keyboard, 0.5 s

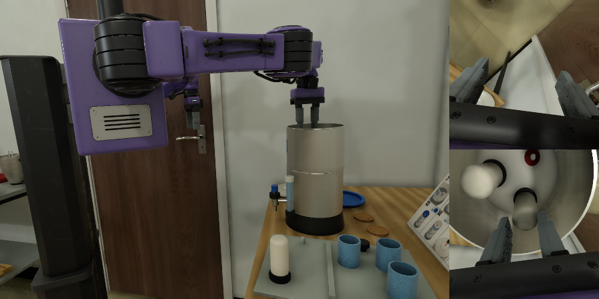R 265 86 835, 0 100 0, -100 0 -7, 37. L -140 86 1110, 0 100 0, -37 0 93, 94. Base. Camera 398, -1 17 98, 100 6 0

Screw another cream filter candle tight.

R> d1 f2
